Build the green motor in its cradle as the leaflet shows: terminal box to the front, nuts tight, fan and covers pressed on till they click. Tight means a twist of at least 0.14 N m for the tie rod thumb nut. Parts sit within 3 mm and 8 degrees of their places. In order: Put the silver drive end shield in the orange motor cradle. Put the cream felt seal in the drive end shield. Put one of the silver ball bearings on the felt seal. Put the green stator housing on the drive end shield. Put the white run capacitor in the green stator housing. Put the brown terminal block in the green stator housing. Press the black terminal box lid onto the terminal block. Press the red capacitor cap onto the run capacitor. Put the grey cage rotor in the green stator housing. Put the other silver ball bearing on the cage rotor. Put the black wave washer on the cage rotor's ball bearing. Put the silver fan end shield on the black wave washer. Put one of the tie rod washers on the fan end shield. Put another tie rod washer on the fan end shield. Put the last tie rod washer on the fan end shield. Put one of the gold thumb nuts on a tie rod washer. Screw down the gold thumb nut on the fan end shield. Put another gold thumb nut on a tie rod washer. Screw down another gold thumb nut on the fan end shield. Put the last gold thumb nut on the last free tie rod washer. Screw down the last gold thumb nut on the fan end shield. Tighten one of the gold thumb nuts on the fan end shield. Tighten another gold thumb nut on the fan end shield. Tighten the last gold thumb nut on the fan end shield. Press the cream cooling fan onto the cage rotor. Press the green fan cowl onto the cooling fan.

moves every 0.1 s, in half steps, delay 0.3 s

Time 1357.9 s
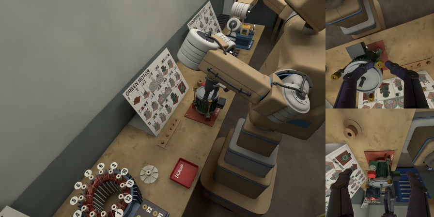C550 R563673461470584455583500444126t500425646i500574647e621595529 L543675407500600500430500429025t500521646i500480647e519578367

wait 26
Lt500495500i500505500
L502500496
Lt500495500i500505500
Lt500495500i500505500
Lt500495500i500505500
Lt500494500i500506500
Lt500494499i500501499
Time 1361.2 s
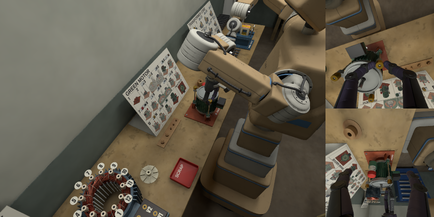C550 R563673461470584455583499444126t500425646i500574647e621595529 L543675407500600500429500429016t500516646i500484647e519578367

Lt500493499
Lt500493499
Lt500493499
Lt500495498i500507498
Lt500487494i500518493
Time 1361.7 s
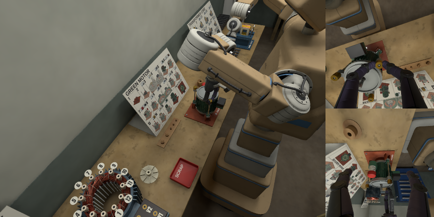C550 R563673461470584455583500444126t500425646i500574647e621595529 L543675407500600500430500429011t500512647i500484647e519578367

Lt500481490i500527487
L504502500502500500500t500479489i500527486
hold
L502500500500506500500i500525487
L502500500500518500500
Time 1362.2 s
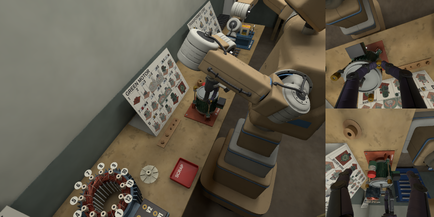C550 R563673461470584455583500444126t500425646i500574647e621595529 L543675407499600500429500429004t500509646i500488645e519577367

L504500500500534500500
L504500500500550500500
L504500500500558500500
L504500500500560500500
L504500500500562500500e504494504
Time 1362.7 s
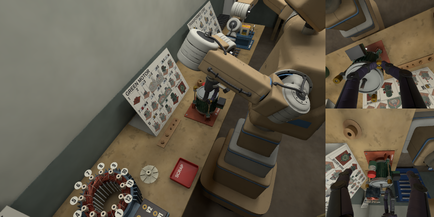C550 R563673461470584455583500444126t500425646i500574647e621595529 L543675407499600500419500442004t500509646i500488645e519577367

L504500500500562500500e506492504
L504500500502562500500
L504500498502560500500
L504500498500564500500
L504500498500562500500
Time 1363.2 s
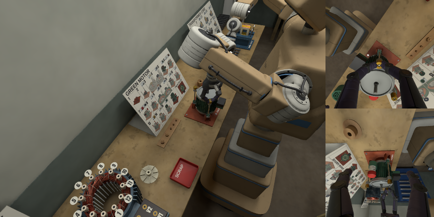C550 R563673461470584455583499444126t500425646i500574647e621595529 L543675407500600500400500491004t500509646i500488645e520576367

L506502498500562500500
L504500496500562500500
L504500496500560500500e506492504
L504502496500562500500
L504500496500562500500
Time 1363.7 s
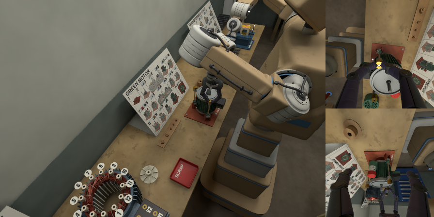C550 R563673461470584455583500444126t500425646i500574647e621595529 L543675408500600501408500539004t500509646i500488645e520575367

L504502494500562500500
L504504494500560500500t500481490
L504506494500562500500
L504506494500562500500
L504506492498562500500
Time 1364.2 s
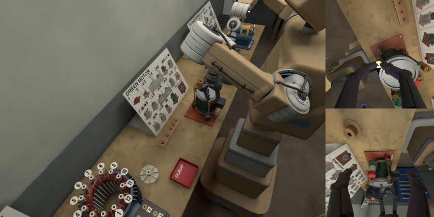C550 R563673461470584455583499444126t500425646i500574647e621595529 L543674408500600501445499584004t500508646i500487645e522573368

L504506492498562500500e506496506
L502506492498562500500
L502506492500564500500
L502506492500562500500
L502506492500562500500
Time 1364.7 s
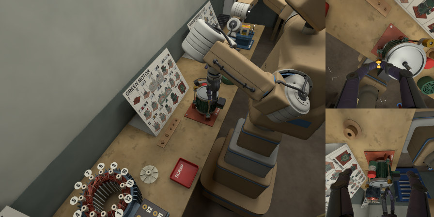C550 R563673461470584455583499444126t500425646i500574647e621595529 L543674408500600501496499600005t500508645i500487646e523571368

L500506492498562500500
L500506492498562500500
L500508494500562500500e504498508
L500506494500564500500
L500506494500562502500
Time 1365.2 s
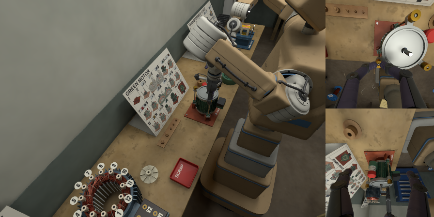C550 R563673461470584455583500444126t500425646i500574647e621595529 L544674408501600501544499590005t500508645i500487645e524570368

L500506494500562502500
L500504494500562500500
L500504494500562500500
L498504494500562500500
L498504494500562500500e506498506
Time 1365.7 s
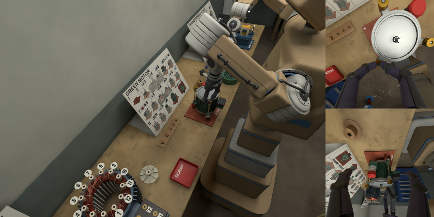C550 R563673461470584455583499444126t500425646i500574647e621595529 L544675408500600500587500550005t500508645i500486646e525569369

L498506496500562500500e508496506
L498506496500562500500e506500506
L498506498500564500500
L498506498500562502500
L500504496500560502500
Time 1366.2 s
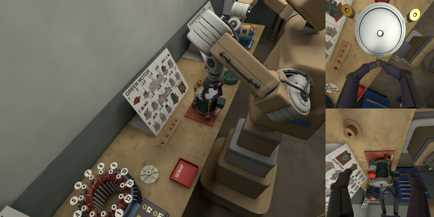C550 R563673461470584455583500444126t500425646i500574647e621595529 L544674407500600500600500499005t500508645i500486646e527567369

L500506494498556500500
L496508488498548500500
L492512484498532502500t500488494
L494510484498514502500t500507504i500495503
Lt500501501i500506498
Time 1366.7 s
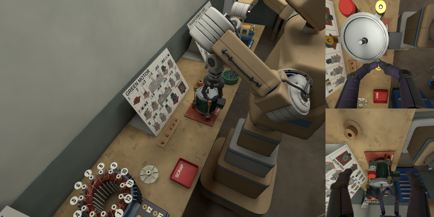C550 R564673461470584455583499444126t500425646i500574647e621595529 L545674409500600501588500452000t500502642i500493644e528566369

Lt500493497i500517493
L496506486496500502500t500487493i500524488
hold
hold
hold
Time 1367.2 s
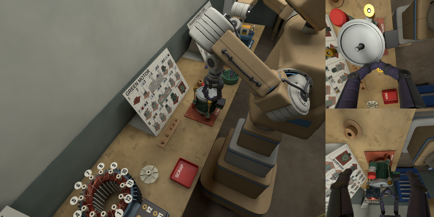C550 R563673461470584455583500444126t500425646i500574647e621595529 L545674409500600501580501440000t500502643i500493643e527566369

hold
hold
Lt500506505i500499502
Li500503502
Li500503501
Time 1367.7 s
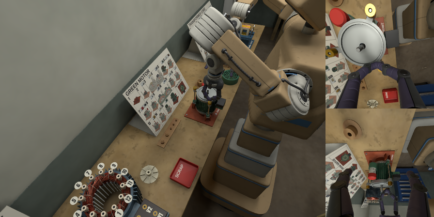C550 R563673461470584455583499444126t500425646i500574647e621595529 L544675408500600500580500440000t500498640i500491645e528566370

Li500506500
Lt500498499i500507497
Lt500489495i500517491
Lt500483491i500526485
Lt500483490i500526485
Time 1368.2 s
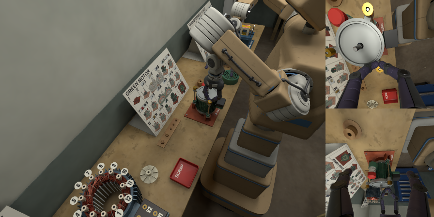C550 R563673461470584455583499444126t500425646i500574647e621595529 L545675409500600501580500440000t500506646i500491647e528566370

hold
hold
Lt500488493
Lt500492497
hold
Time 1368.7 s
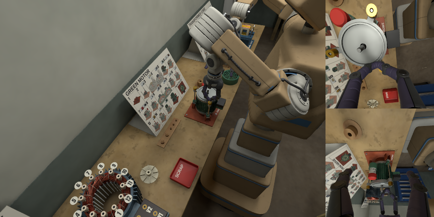C550 R563673461470584455583499444126t500425646i500574647e621595529 L544675408500600501580500440000t500498641i500491647e528566370

hold
hold
hold
hold
hold
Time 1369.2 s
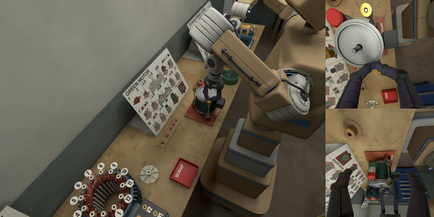C550 R563673461470584455583499444126t500425646i500574647e621595529 L545675408501600500580500440000t500495639i500492646e527567370

hold
hold
hold
hold
hold
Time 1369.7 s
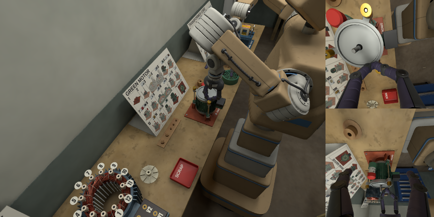C550 R563673461470584455583499444126t500425646i500574647e621595529 L545675408501600500580500439000t500495639i500492646e527567370

hold
hold
hold
hold
hold
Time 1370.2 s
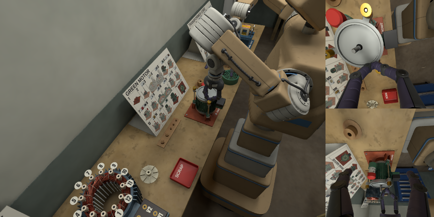C550 R563673461470584455583500444126t500425646i500574647e621595529 L545675408500600500580500439000t500495639i500492646e528567370

hold
hold
hold
hold
hold
hold
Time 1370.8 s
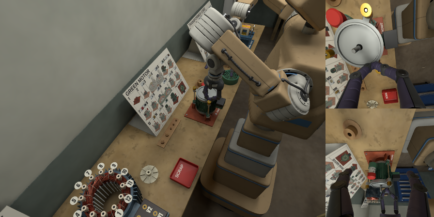C550 R563673461470584455583499444126t500425646i500574647e621595529 L545675408501600500580500439000t500495639i500492646e528567370

hold
hold
hold
hold
hold
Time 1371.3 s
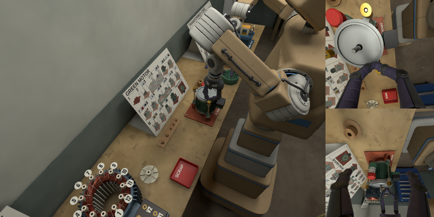C550 R563673461470584455583500444126t500425646i500574647e621595529 L545675408500600500580500439000t500495639i500492646e528567370

hold
hold
hold
hold
hold
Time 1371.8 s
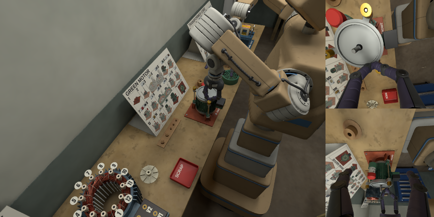C550 R563673461470584455583500444126t500425646i500574647e621595529 L545675408500600500580500439000t500495639i500492646e528567370

hold
hold
hold
hold
hold
